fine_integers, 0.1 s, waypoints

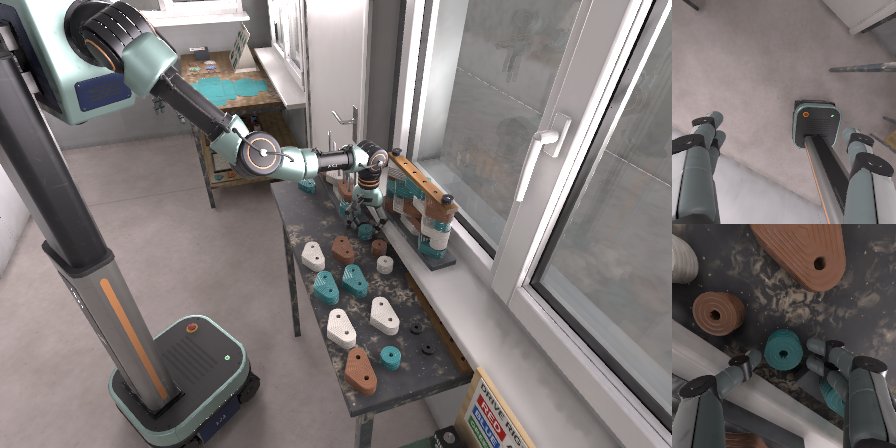R 480 -534 38, 0 0 -100, -17 99 0, 50, tips 0 -34 145, 12 33 146, -12 33 146. L 424 326 176, 0 0 -100, 0 -100 0, 126, tips 0 75 145, 12 -74 147, -12 -74 147. Base. Camera -296 -1039 782, 61 49 -62, 62 -78 0
48032,-53425,3770,2619,-31302,-44,4960,0,-3385,14532,1152,3290,14637,-1151,3280,14626,42413,32627,17624,31416,1,-1,12610,0,7514,14544,1151,-7408,14653,-1152,-7408,14653,0,0,0

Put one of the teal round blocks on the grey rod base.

48048,-53482,3297,2639,-31340,49,4980,0,-3432,14536,1151,3313,14633,-1151,3265,14624,42377,32625,17638,31410,0,15,12610,0,7515,14544,1152,-7410,14652,-1151,-7410,14652,-35,44,10
